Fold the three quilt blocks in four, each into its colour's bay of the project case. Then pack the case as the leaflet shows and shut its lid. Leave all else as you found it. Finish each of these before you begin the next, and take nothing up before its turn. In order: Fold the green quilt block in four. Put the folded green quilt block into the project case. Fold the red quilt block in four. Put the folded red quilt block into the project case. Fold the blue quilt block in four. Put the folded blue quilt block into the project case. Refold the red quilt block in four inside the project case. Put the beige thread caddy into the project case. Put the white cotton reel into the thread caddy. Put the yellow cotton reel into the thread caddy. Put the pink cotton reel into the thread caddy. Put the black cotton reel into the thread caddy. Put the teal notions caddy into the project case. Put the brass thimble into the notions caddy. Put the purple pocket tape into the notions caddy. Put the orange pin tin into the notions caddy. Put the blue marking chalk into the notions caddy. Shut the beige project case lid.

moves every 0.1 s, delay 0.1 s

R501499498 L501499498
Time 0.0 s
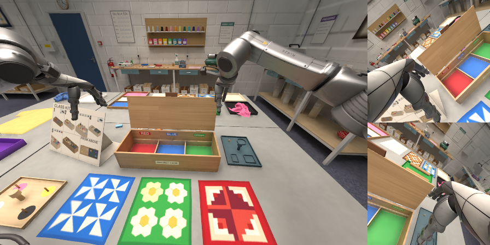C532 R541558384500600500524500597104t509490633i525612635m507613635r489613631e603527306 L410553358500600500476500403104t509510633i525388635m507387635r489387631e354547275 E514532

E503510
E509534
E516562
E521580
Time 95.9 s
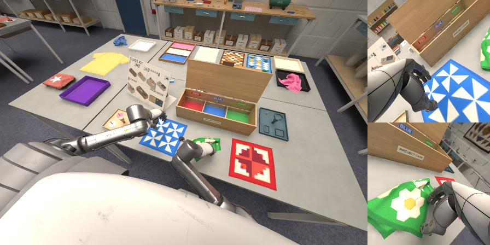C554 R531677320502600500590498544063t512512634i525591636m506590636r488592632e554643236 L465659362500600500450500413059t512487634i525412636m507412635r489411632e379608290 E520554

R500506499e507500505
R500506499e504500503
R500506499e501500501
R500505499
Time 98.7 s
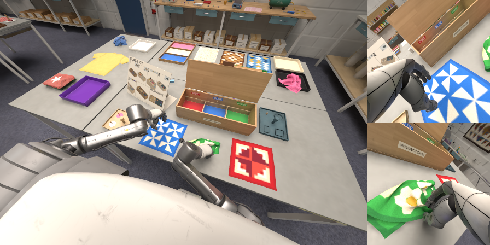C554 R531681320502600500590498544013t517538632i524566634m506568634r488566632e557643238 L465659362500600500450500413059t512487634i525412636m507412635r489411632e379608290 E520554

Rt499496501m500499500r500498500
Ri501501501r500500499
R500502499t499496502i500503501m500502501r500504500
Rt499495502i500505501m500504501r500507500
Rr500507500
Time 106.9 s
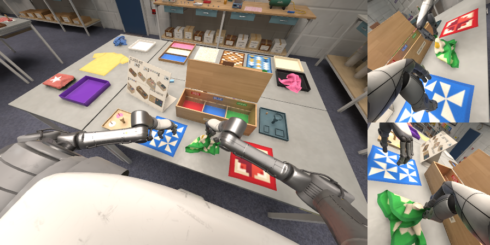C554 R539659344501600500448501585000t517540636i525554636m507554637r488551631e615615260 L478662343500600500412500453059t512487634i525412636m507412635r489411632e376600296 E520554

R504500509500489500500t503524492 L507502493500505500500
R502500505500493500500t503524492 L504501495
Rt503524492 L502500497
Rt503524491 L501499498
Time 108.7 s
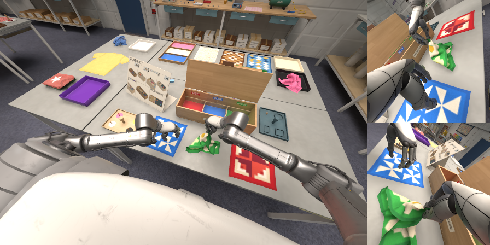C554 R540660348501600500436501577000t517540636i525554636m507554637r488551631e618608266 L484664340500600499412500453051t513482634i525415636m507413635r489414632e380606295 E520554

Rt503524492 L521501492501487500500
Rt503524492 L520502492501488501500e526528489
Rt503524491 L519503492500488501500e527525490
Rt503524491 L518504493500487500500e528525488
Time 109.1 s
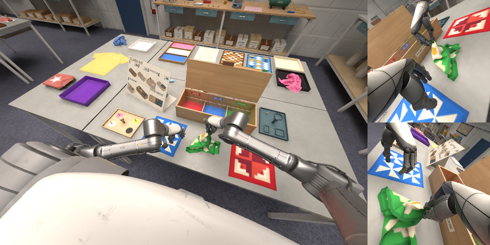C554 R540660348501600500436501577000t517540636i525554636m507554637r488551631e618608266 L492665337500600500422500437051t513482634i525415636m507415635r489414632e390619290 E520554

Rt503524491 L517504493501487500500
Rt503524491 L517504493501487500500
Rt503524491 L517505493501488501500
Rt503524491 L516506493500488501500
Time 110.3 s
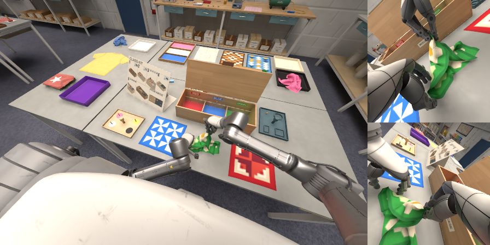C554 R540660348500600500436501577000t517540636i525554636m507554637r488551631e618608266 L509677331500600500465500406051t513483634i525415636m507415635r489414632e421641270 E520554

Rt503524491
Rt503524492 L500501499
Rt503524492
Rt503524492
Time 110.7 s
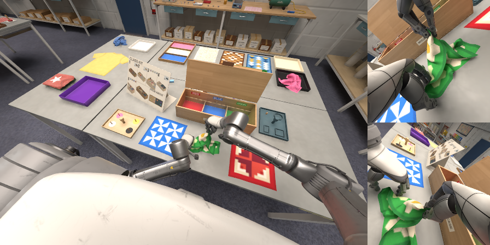C554 R540660348500600500436501577000t517540636i525554636m507554637r488551631e618608266 L509680331500600500466500406051t513483634i525415636m507415635r489414632e422641270 E520554

Rt503524491
Rt503524491
Rt503524491 L499499500e498498505
Rt503524491
Rt503524491 L499500500
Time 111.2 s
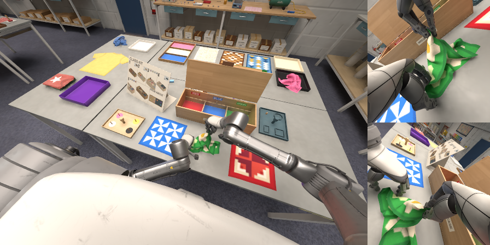C554 R540660348500600500436501577000t517540636i525554636m507554637r488551631e618608266 L509680331500600500466500406051t513483634i525415636m507415635r489414632e421641270 E520554

Rt503524491
Rt503524492
Rt503524492
Rt503524492
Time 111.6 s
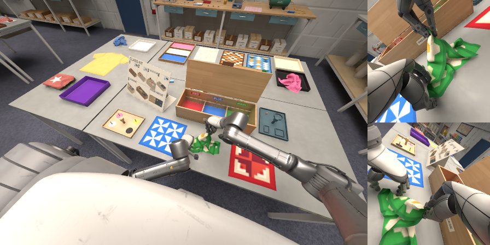C554 R540660348500600500436501577000t517540636i525554636m507554637r488551631e618608266 L509680331500600500466500406051t513483634i525415636m507415635r489414632e421640270 E520554

Rt503524491
Rt503524491 Lm500501500
Rt503524491 Lt501496500i500504500m500504500r500504500
Rt503524491 Lt501495500i500505500m500505500r500505500
Rt503524491 Lt501495500i500505500m500505500r500506500
Rt503524491 Lt501496500i500505500m500505500r500506500
Rt503524492 Lt501496500i500506500m500505500r500506500
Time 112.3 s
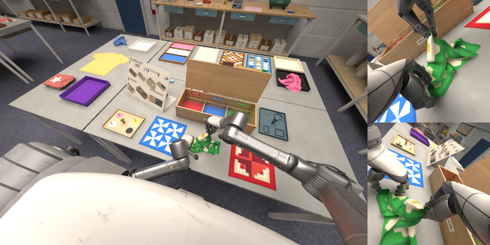C554 R540660348500600500436501577000t517540636i525554636m507554637r488551631e618608266 L509680331500600500466500406042t514478634i525420636m507420635r489419632e421640270 E520554

Rt503524492 Lt501496500i500506500m500505500r500506500
Rt503524492 Lt501496500i500506500m500505500r500506500
Rt503524491 Lt501495500i500506500m500505500r500506500
Rt503524491 Lt501495500i500506500m500505500r500506500
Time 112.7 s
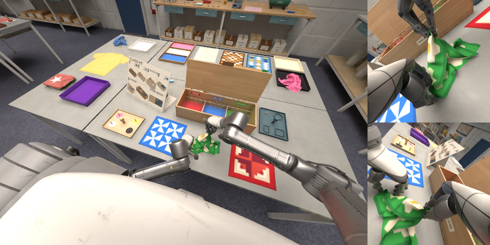C554 R540660348500600500436501577000t517540636i525554636m507554637r488551631e618608266 L509680331500600500466500406030t515473634i525427636m507427635r489427632e421640270 E520554

Rt503524491 Lt501495500i500506500m500505500r500506500
Rt503524491 Lt501496500i500506500m500505500r500506499
Rt503524491 Lt501495500i500506500m500505500r500506499
Rt503524491 Lt501495500i500506500m500506500r500506500
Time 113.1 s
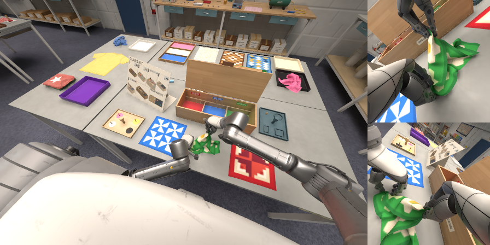C554 R540660348500600500436501577000t517540636i525554636m507554637r488551631e618608266 L509680331500600500466500406018t516468634i525434636m507433636r489435632e421640270 E520554

Rt503524492 Lt501495500i500506500m500506500
Rt503524492 Lt501495500i500507500m500506500r500505500
Rt503524491 Lt501495500i500507499m500506500r500506500
Rt503524491 Lt501495500i500508498m500506499r500505500
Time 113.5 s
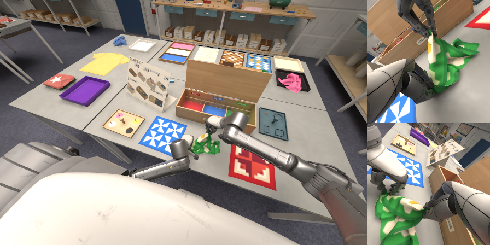C554 R540660348500600500436501577000t517540636i525554636m507554637r488551631e618608266 L509680331500600500466500406004t517461634i525442636m507441636r489441632e421640270 E520554

Rt503524491 Lt501495500m500506500r500505500
Rt503524491 Lt501494500m500505500
Rt503524491 Lt501493499i499503499
Rt503524492 Lt501492499
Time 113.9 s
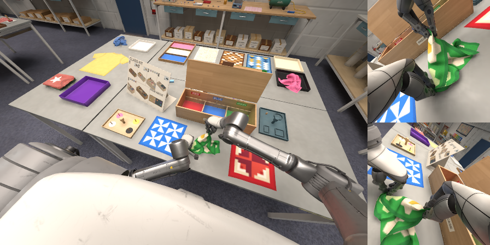C554 R540660348500600500436501577000t517540636i525554636m507554637r488551631e618608266 L509680331500600500466500406000t517459635i526446636m507448636r489448632e421640270 E520554

Rt503524492 Lt501491497m499502498
Rt503524492 Lt502485495i497508497m499504497
Rt503524491 Lt502479492i496512496m499506497
Rt503524491 Lt502479492i496512495m500506497
Rt503524491 Lt502479492i497513495
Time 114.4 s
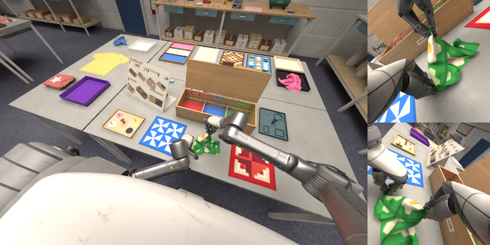C554 R540660348500600500436501577000t517540636i525554636m507554637r488551631e618608266 L509680331500600500466500406000t517456635i525445636m506449635r489448632e421640270 E520554

Rt503524491 Lt502479492
Rt503524491 Lt502479492
Rt503524491 Lt502480492
Rt503524492 Lt502480492
Rt503524492 Lt502480492
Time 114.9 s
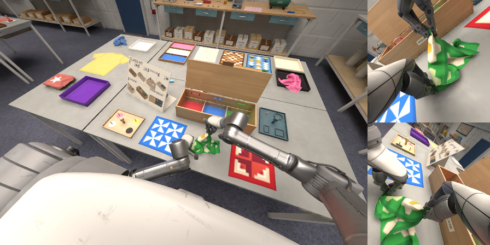C554 R540660348500600500436501577000t517540636i525554636m507554637r488551631e618608266 L509680331500600500466500406000t517456635i526446636m507450635r489448632e421640270 E520554

Rt503524491 Lt502482493
Rt503524491 Lt502481493
Rt503524491 Lt502481493
Rt503524491 Lt502481493
Rt503524491 Lt502481493
Rt503524492 Lt502481493
Rt503524492 Lt502481493
Rt503524492 L499498499t502481493
Rt503524491 L499495499t502481493
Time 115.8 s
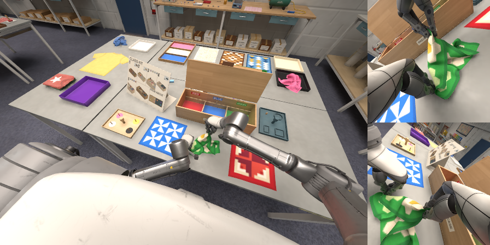C554 R540660348500600500436501577000t517540636i525554636m507554637r488551631e618608266 L509680331500600500466500406000t518455635i525447635m507449635r489448632e421640270 E520554

Rt503524491 L499492499t502481493
Rt503524491 L499490500t502481492
Rt503524491 L499488501t502481492
Rt503524491 L499487501t500499499i499499500m500496500r500496500
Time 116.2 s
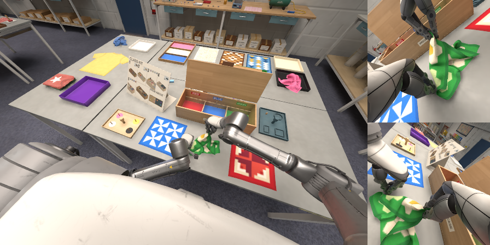C554 R540660348500600500436501577000t517540636i525554636m507554637r488551631e618608266 L509678331500600500466500406000t518454635i526447635m507449635r489448632e421640271 E520554

Rt503524491 L499487500i499498500
Rt503524492 L499489500t500499500
Rt503524492 L500492500t501491498i499502499m499501500
Rt503524491 L500496499t501489497i499503499m499502499
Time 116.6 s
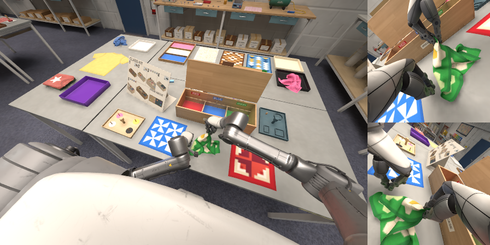C554 R540660348500600500436501577000t517540636i525554636m507554637r488551631e618608266 L508673332500600500466500406000t517457635i524447635m507445635r489445631e421640272 E520554

Rt503524491 Lt501494498i500500499m500501499
Rt503524491 Lt501497499i500499500m500499500
Rt503524491 Lt501495498i500501499m501500500
Rt503524491 Lt501492498i500502499m500501500
Rt503524492 Lt501491497
Rt503524492 Lt501494498i500501499
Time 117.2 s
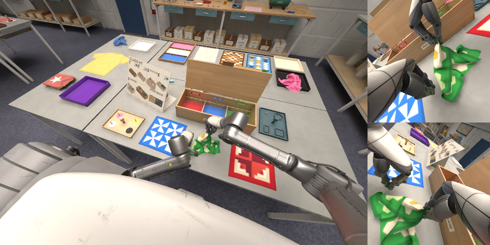C554 R540660348500600500436501577000t517540636i525554636m507554637r488551631e618608266 L508672332500600500466500406000t517456635i525447635m507446635r489445632e421640272 E520554

Rt503524492 Lt500497499i500499500m500499500
Rt503524491 Lt501496499m500500499
Rt503524491 Lt501494499i499500500
Rt503524491 Lt501492498i499501499m500501500
Rt503524491 Lt501491497
Rt503524491 Lt501494498i500501499
Rt503524491
Rt503524492
Rt503524492
Rt503524491 Lt501495499
Rt503524491
Rt503524491 Lt501495499i500499500
Rt503524491 Lt501497499i500498500m500499500
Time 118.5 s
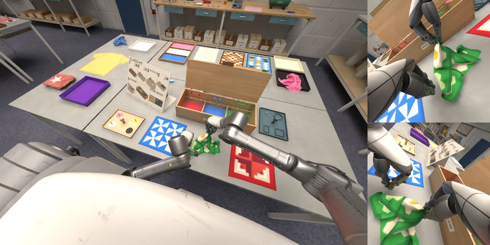C554 R540660348500600500436501577000t517540636i525554636m507554637r488551631e618608266 L508672332500600500466500406000t517457635i524447635m506446635r489445632e421640272 E520554

Rt503524491
Rt503524492 Li500499500
Rt503524492 Lt501492497i500501499m500501499
Rt503524492 Lt501491497i500502499
Rt503524491 Lt501490497m500502500
Rt503524491 Lt501489497i499503499m500502500
Rt503524491 Lt501491498i499502499m500501500
Rt503524491 Lt501496499i500499500m500499500
Rt503524491 Lt500497499
Rt503524491 Lt500498499i500499500
Rt503524492 Lt501495499i500500499m500501500
Rt503524492 Lt501493498i500501499
Rt503524491 Lt501493498
Rt503524491 Lt501497499i500498500m500499500
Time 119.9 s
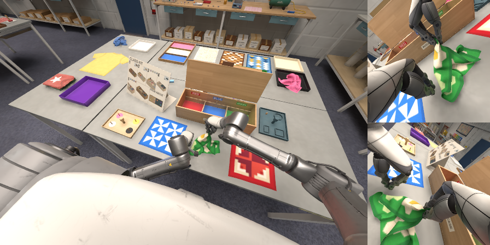C554 R540660348500600500436501577000t517540636i525554636m507554637r488551631e618608266 L508672332500600500466500406000t517457635i525447635m507445635r489445632e421640272 E520554

Rt503524491
Rt503524491 Lt501496499i500499500
Rt503524491 Lt501492497i500501499m500501499
Rt503524492
Rt503524492 Lt501492497
Rt503524492 Lt501488496i499503498m500502499
Rt503524491 Lt501486496i499504498m500503499
Rt503524491 Lt501487496
Rt503524491 Lt501490497i499502499m500501500
Rt503524491 Lt501496499i500499500m500499501
Rt503524491
Rt503524491
Rt503524492 Lt501496499
Rt503524492 Li500499500
Rt503524492
Rt503524491
Rt503524491
Rt503524491
Rt503524491
Rt503524491
Rt503524491
Rt503524492
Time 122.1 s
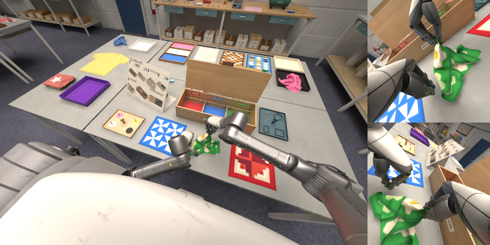C554 R540660348500600500436501577000t517540636i525554636m507554637r488551631e618608266 L508672332500600500466500406000t517457635i525447635m507446635r489445632e421640272 E520554

Rt503524492
Rt503524491
Rt503524491
Rt503524491
Rt503524491
Rt503524491
Rt503524492
Rt503524492
Rt503524492
Rt503524491
Rt503524491
Rt503524491
Rt503524491
Rt503524491
Rt503524491
Rt503524492
Rt503524492
Rt503524492
Rt503524491
Rt503524491
Rt503524491
Rt503524491
Rt503524491
Rt503524491
Rt503524492
Rt503524492
Rt503524492
Rt503524491
Rt503524491
Rt503524491
Rt503524491
Rt503524491
Rt503524491
Rt503524492
Rt503524492
Rt503524492
Rt503524491
Rt503524491
Rt503524491
Rt503524491
Rt503524491
Rt503524491
Rt503524492
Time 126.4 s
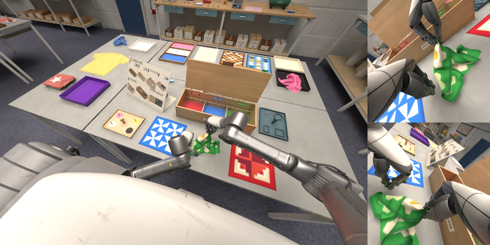C554 R540660348500600500436501577000t517540636i525554636m507554637r488551631e618608266 L508672332500600500466500406000t517457635i525447635m507446635r489445632e421640272 E520554

Rt503524492
Rt503524492
Rt503524491
Rt503524491
Rt503524491
Rt503524491
Rt503524491
Rt503524491
Rt503524492
Rt503524492
Rt503524492 L500499499500501500500
Rt503524491 L500498499500505500500t499503500i501492501m500492501r500492501
Rt503524491 L500497499500509500500t497515500i503478503m500483501r500484501
Rt503524491 L500496498500513500500t496523499i502475501m500480500r500480500
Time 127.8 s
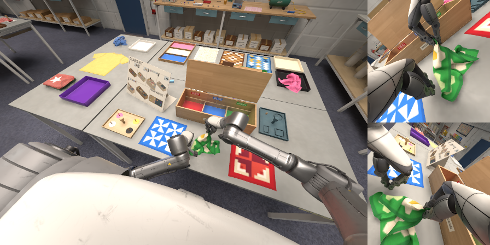C554 R540660348500600500436501577000t517540636i525554636m507554637r488551631e618608266 L508671332500600500461500408000t517459635i525445636m507441636r489440632e420640273 E520554

Rt503524491 L500496498500516499500i500478499m500484499r500487499e481490519
Rt503524491 L501496498500517499500i498488497m500488500r500489499e480488521
Rt503524491 L500497498500517500500i499494498m500493500e483488521
Rt503524492 L501497497500517500500r500495500
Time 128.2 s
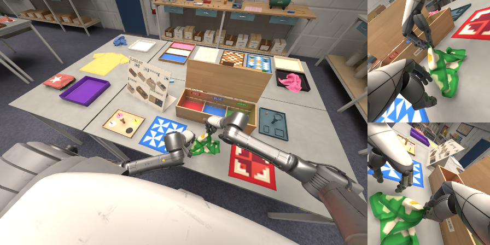C554 R540660348500600500436501577000t517540636i525554636m507554637r488551631e618608266 L509670331500600500441500419044t514480634i525420636m507420636r489421631e413636280 E520554

Rt503524492 L501498497500517499500
Rt503524492 L501498498500517499500
Rt503524491 L501498498499517500500
Rt503524491 L501498498499516500500
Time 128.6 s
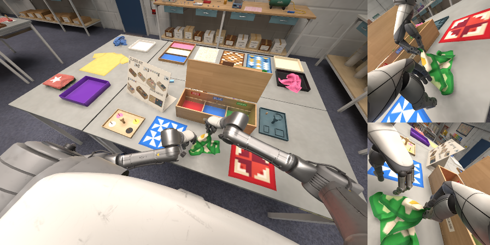C554 R540660348500600500436501577000t517540636i525554636m507554637r488551631e618608266 L509670331500600500422500437046t513481634i525419635m507418636r489418631e407631288 E520554

Rt503524491 L502499498500517499500
Rt503524491 L502499498500517499500
Rt503524491 L502499497499517500500
Rt503524491 L503499498499517500500
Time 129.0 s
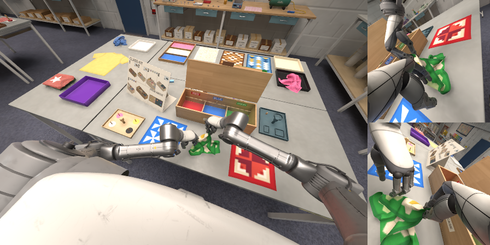C554 R540660348501600500436501577000t517540636i525554636m507554637r488551631e618608266 L510670330500600500409500458046t513481634i525418635m507418636r489418631e402624297 E520554

Rt503524492 L503499498500517500500
Rt503524492 L503500498500517499500
Rt503524492 L504501497499517499500
Rt503524491 L504502497499517500500
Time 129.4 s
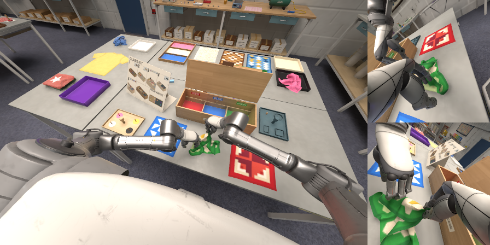C554 R540660348501600500436501577000t517540636i525554636m507554637r488551631e618608266 L511670329500600500402500483046t513481634i525418635m507418636r489418631e401617307 E520554

Rt503524491 L504502497500517500500
Rt503524491 L504502497500517500500
Rt503524491 L504503497500516500500
Rt503524491 L504504498499517500500
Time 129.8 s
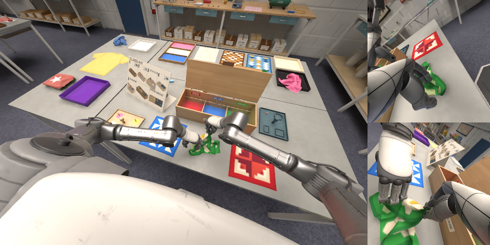C554 R540660348501600500436501577000t517540636i525554636m507554637r488551631e618608266 L513671328500600500400500508046t513481634i525418635m507418636r489418631e402609317 E520554

Rt503524491 L503505498499517500500
Rt503524492 L502505499500515500500
Rt503524492 L501506498500512500500
Rt503524492 L500511499499507500500
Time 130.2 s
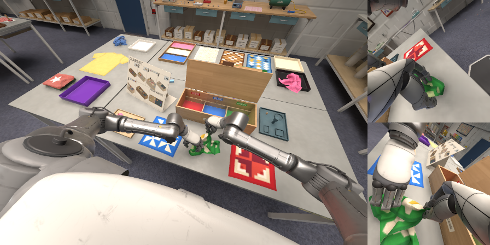C554 R540660348501600500436501577000t517540636i525554636m507554637r488551631e618608266 L514674327500600500405500531046t513481634i525418635m507418636r489418631e406603326 E520554

Rt503524491 L500515499
Rt503524491 L500514499500500500500
Rt503524491 L500511498
Rt503524491 L500506499
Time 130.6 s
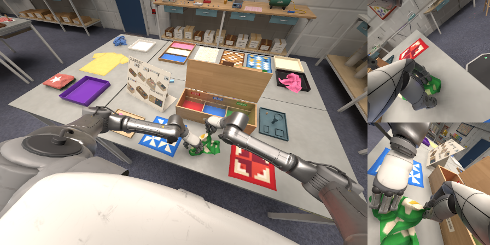C554 R540660348500600500436501577000t517540636i525554636m507554637r488551631e618608266 L514680327500600500406500534046t513481634i525418635m507418636r489418631e409603327 E520554

Rt503524491
Rt503524491
Rt503524492 L500500499
Rt503524492 Lm499500500
Rt503524492 Lt500499499
Rt503524491 Lt501496500i500502500m500502500r500502500
Rt503524491 Lt501495500i500505500m500505500r500505500
Rt503524491 Lr500505500
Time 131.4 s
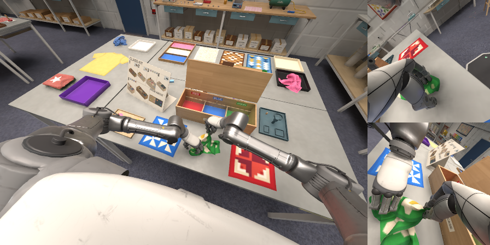C554 R540660348500600500436501577000t517540636i525554636m507554637r488551631e618608266 L514681327500600500406500534044t514479634i525419635m506419635r489418631e409604327 E520554

Rt503524491 Lt501496500i500505500m500505500r500505500
Rt503524491 Lt501496500i500505500m500505500r500505500
Rt503524491 Lt501496500i500505500m500505500r500505500
Rt503524492 Lt501496500i500505500m500505500r500505500
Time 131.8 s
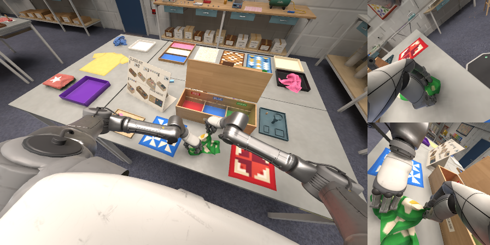C554 R540660348500600500436501577000t517540636i525554636m507554637r488551631e618608266 L514681327500600500406500534034t514475634i525425635m506425635r489425631e409604327 E520554

Rt503524492 Lt501495500i500505500m500505500r500505500
Rt503524492 Lt501495500i500505500m500505500r500505500
Rt503524491 Lt501495500i500505500m500505500r500505500
Rt503524491 Lt501495500i500505500m500505500r500505500
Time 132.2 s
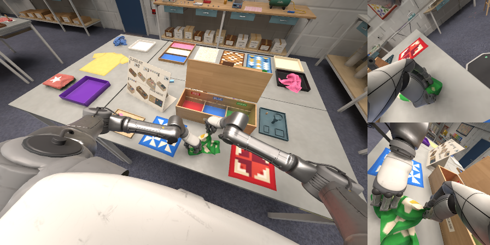C554 R540660348500600500436501577000t517540636i525554636m507554637r488551631e618608266 L514681327500600500406500534023t515471634i525431635m506432635r489431631e409604327 E520554

Rt503524491 Lt501494500i500505500m500505500r500505500
Rt503524491 Lt501494500i500505500m500505500r500505500
Rt503524491 Lt501493500i500506500m500505500r500506500
Rt503524491 Lt501493500i500506500m500505500r500506500
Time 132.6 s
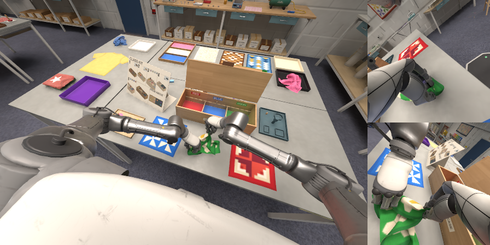C554 R540660348501600500436501577000t517540636i525554636m507554637r488551631e618608266 L514681327500600500406500534013t516467635i525437636m506438635r489438632e409604327 E520554

Rt503524492 Lt501492499i500506500m500505500r500506500
Rt503524492 Lt502491499i500506500m500505500r500506500
Rt503524492 Lt502491499i499506499m500505500r500505500
Rt503524491 Li499505499m500505500
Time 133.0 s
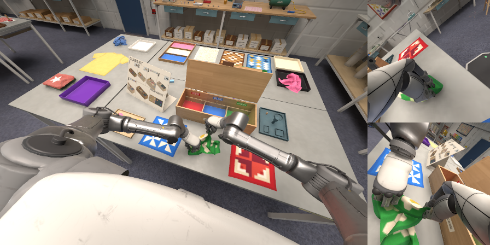C554 R540660348501600500436501577000t517540636i525554636m507554637r488551631e618608266 L514681327500600500406500534001t517461635i525444636m506444636r489445632e409604327 E520554

Rt503524491 Lt501491499
Rt503524491 Lt501491498i499504499m500503499
Rt503524491 Lt502484495i498508497m500505497
Rt503524491 Lt503477491i497512495m500507496
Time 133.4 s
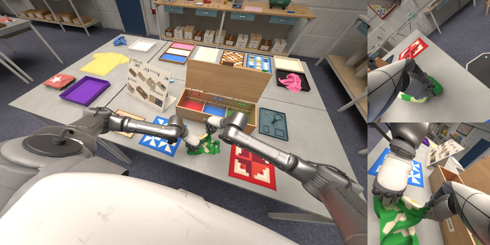C554 R540660348500600500436501577000t517540636i525554636m507554637r488551631e618608266 L514680327500600500406500534000t517460636i525446636m507446637r489449632e409604327 E520554

Rt503524491 Lt503476491
Rt503524492 Lt503476491
Rt503524492 Lt503477491
Rt503524491 Lt503477491
Rt503524491 Lt503477491
Rt503524491 Lt503477492
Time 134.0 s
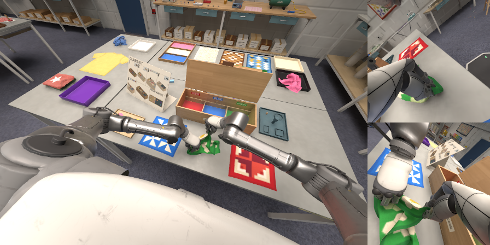C554 R540660348500600500436501577000t517540636i525554636m507554637r488551631e618608266 L514680327500600500406500534000t517459636i526447635m508446636r489448632e409604327 E520554

Rt503524491 Lt503477492
Rt503524491 Lt503477492
Rt503524492 L500500498t503477492
Rt503524492 L500497499t503477491
Rt503524492 L499493500500499500500t503477491
Rt503524491 L500488501t503477491
Rt503524491 L499486501500499500500t503477492m498508496
Rt503524491 L499486501500498500500t503477492
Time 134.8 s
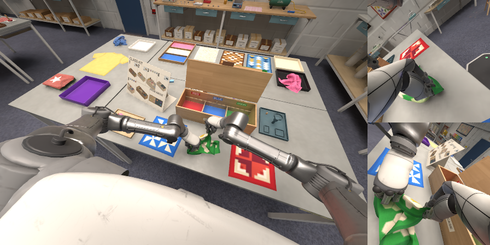C554 R540660348500600500436501577000t517540636i525554636m507554637r488551631e618608266 L514678328500600500406500534000t517459635i526447636m508446636r489449632e408603327 E520554

Rt503524491 L499486501t503477492
Rt503524491 L499488501500499500500t503478492
Rt503524491 L500491500t503478492
Rt503524492 Lt503478492
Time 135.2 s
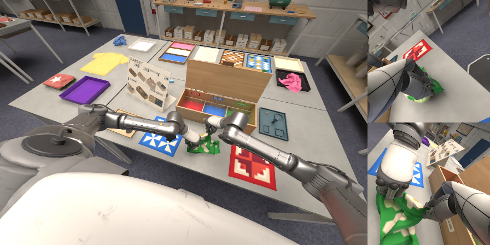C554 R540660348500600500436501577000t517540636i525554636m507554637r488551631e618608266 L514672329500600500405500532000t517458635i526446636m506447636r489449632e407600328 E520554

Rt503524492 Lt503478492
Rt503524492 Lt503478492
Rt503524491 Lt503478492
Rt503524491 L500499499t503478492
Rt503524491 Lt503478492
R501498498t503524491 L500498500500499500500t503478492
R504495496t503524491 L500493504500497500500t503478492
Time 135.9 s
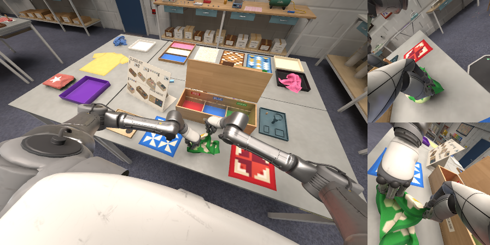C554 R540660348500600500436501577000t517540636i525554636m507554637r488551631e618608266 L514671329500600500405500531000t517458635i526446636m506447636r489449632e406600329 E520554

R509491494500501500500t503524491 L500487508500495500500t503478492
R513487493500502500500t503524492 L501481512500492500500t503478492
R514484492500503500500t503524492 L502478514500491500500t503478492
R514483492500503500500t503524492 L503476515500491500500t503478492
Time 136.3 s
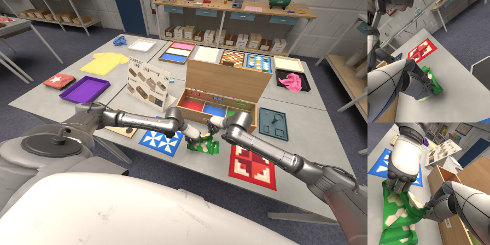C554 R544657346500600500437501578000t517540636i525554636m507554637r488551631e621607264 L514667332500600499403500524000t517458635i526446636m506447636r489449632e405598329 E520554

R513482492500503500500t503524491 L503475515501490500500t503478492
R513482493500503500500t503524491 L503475515501490500500t503478492
R512482494t503524491 L502475514500491500500t503478492
R511482495500502500500t503524491 L503474513500491500500t503478492
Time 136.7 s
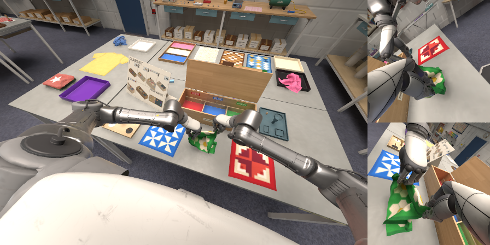C554 R549649343500600500441500581000t517540636i525554636m507554637r488551631e626604260 L515656339500600500400500510000t517458635i526446636m506447636r489448632e404596330 E520554

R510481496500503500500t503524491i497488495 L503475512500491500500t503478492
R509480496500504500500t503523491 L503475511500491501500t503478492r500506497
R508479497499504500500t503524491 L504474511500491500500t503478492
R509479498499504499500t503524492 L504474511500492500500t503478492r500502499
